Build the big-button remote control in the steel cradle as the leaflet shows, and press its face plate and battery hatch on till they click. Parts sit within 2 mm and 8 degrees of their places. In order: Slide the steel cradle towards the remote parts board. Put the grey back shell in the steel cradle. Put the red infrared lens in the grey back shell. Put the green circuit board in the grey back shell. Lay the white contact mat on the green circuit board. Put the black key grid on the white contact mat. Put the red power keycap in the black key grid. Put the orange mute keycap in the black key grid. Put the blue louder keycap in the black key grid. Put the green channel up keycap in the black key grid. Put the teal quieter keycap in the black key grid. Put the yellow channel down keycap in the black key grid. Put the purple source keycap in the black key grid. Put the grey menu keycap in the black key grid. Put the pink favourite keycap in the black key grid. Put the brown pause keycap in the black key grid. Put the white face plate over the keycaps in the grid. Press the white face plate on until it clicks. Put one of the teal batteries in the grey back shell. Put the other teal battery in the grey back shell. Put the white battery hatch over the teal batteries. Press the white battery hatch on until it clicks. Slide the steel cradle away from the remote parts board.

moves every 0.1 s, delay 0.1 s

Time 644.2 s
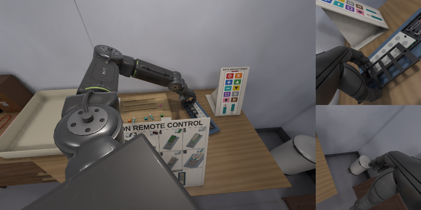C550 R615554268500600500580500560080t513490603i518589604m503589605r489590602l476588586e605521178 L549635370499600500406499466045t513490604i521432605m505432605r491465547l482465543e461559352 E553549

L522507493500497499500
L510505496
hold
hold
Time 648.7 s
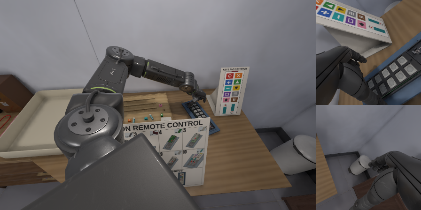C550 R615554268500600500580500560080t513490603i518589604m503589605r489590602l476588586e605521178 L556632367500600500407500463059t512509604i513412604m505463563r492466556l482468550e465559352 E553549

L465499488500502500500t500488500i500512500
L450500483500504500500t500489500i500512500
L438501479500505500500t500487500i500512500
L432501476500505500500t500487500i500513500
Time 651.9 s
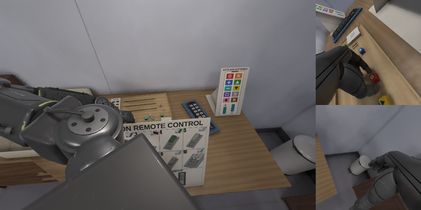C550 R615554268500600500580500560080t513490603i518589604m503589605r489590602l476588586e606521179 L463643337500600500401500485014t512479604i513442605m505463562r492466556l482467550e400548301 E553549

Lt500496500i500506500
Lt500497500i500506500
Lt500497500i500506500
Lt500499500i500502499
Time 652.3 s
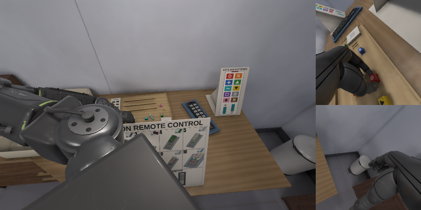C550 R615554268500600500580500560080t513490603i518589604m503589605r489590602l476588586e606521179 L463643337500600501401500485007t513475604i513449606m505463562r492466556l482467550e400548301 E553549

Lt501496499i501505498r500500499l501500499
Lt501492498i502509497m500500498r500500497l501500498
L500498499t501488496i502512496m500500497
L500490499l500500498
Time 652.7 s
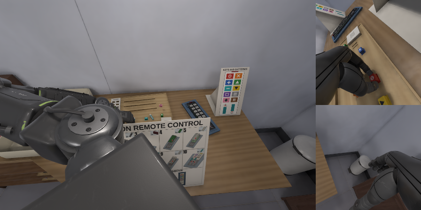C550 R615554268500600500580500560080t513490603i518589604m503589605r489590602l476588586e606521179 L463643337500600501401500485006t513475604i514451605m505463562r492466554l482467549e400548301 E553549

L502480500t501488496m500500497r500500498l500500498
L515473506499499501500m500500497r500500498
L531471513498498502500t501489497r500500498l500500498
L549479521496496503500
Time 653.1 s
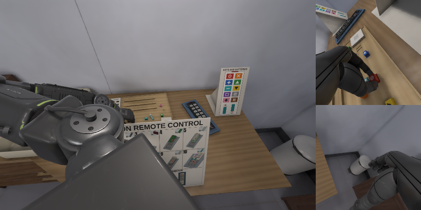C549 R615554268500600500580500560080t513490603i518589604m503589605r489590602l476588586e606521179 L465637338499600500401499484005t513474604i513451605m506463558r492466552l482467547e400544301 E553549

L562488525495495503500m500500497r500500498l500500498
L571495527495495502500e542504568
L575498527495494502500e541521560
L574498528496494502500m500500498r500499498l500499498e539532551
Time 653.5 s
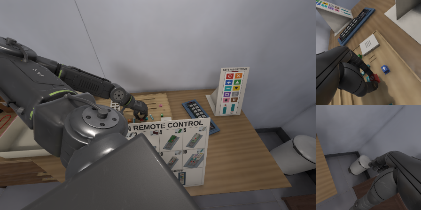C550 R615554268500600500580500560080t513490603i518589604m503589605r489590602l476588586e606521179 L483633345495600495402494480005t513474604i513451605m506463555r492466550l482467545e410538320 E553549

L573498529496493503500e543536547
L572497531496493503500
L573497531496493503500
L573497531496494503500m500499499r499499499l500499499
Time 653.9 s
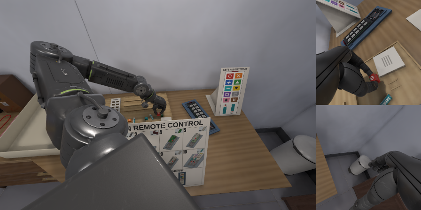C550 R615554268500600500580500560080t513490603i518589604m503589605r489590602l476588586e606521179 L505633354493599488404490475005t513474604i513451605m506463554r492465548l482466543e423548335 E553549

L573497531496494503500
L572497531496494503500
L572497530496494503500e568525525
L570497530496494503500e572520521
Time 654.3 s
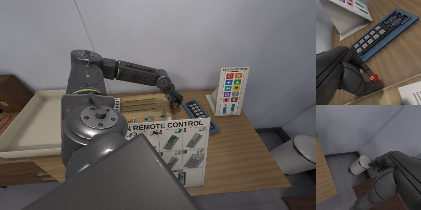C550 R615554268500600500580500560080t513490603i518589604m503589605r489590602l476588586e605521178 L527633364490598482406485469006t513474604i513451605m506462553r491464547l482465542e440559346 E553549

L566498528496494502500
L554501523497495502500
L539504516
L522504510
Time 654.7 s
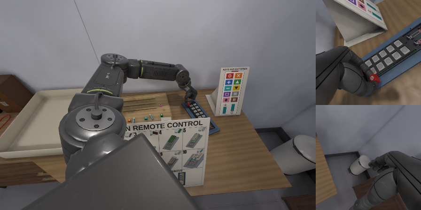C550 R615554268500600500580500560080t513490603i518589604m503589605r489590602l476588586e605521178 L547633371488596476409480465006t513474604i513451605m506462553r491464547l482465542e460565351 E553549

L510502505500499500500
hold
hold
hold
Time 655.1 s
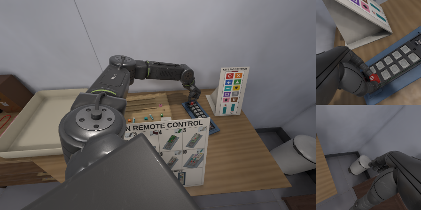C550 R615554268500600500580500560080t513490603i518589604m503589605r489590602l476588586e605521178 L551634373488596476409480464006t513474604i513451605m506462553r491464547l482465542e467567351 E553549

L499500499501500500500
hold
L499499499
hold
hold
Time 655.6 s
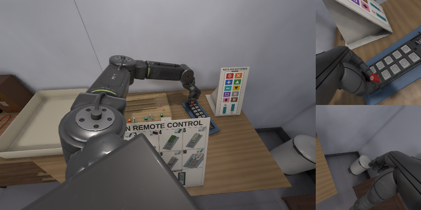C550 R615554268500600500580500560080t513490603i518589604m503589605r489590602l476588586e605521178 L551634373488596476409480464006t513474604i513451605m506462553r491464547l482465542e467567351 E553549

hold
L500499499
L501500499501500500500
L501501499503499500500
L501502499504499500500
L501504499504499500500t502488497r500499500
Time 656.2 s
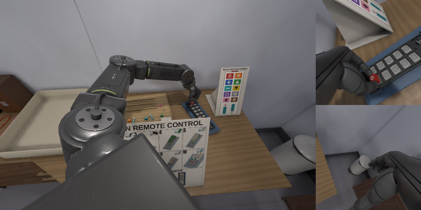C550 R615554268500600500580500560080t513490603i518589604m503589605r489590602l476588586e605521178 L551635373488597478409481463006t513474604i513451605m506462553r491464547l482465542e467567351 E553549

L501506499
L501508499502500500500
L500508500
L500506500
